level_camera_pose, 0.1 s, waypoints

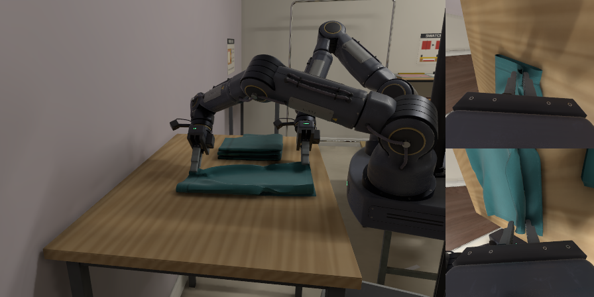R 243 352 968, -12 70 -71, 12 72 69, 24. L -88 353 935, -12 73 -67, 13 68 72, 14. Base. Camera 381, -1 30 96, 100 2 0
R561588492488570429512572569024 L478588484488573433513568572014 B500500500

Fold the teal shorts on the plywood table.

R561588492487570430512572569014 L478588484488574434513567573014
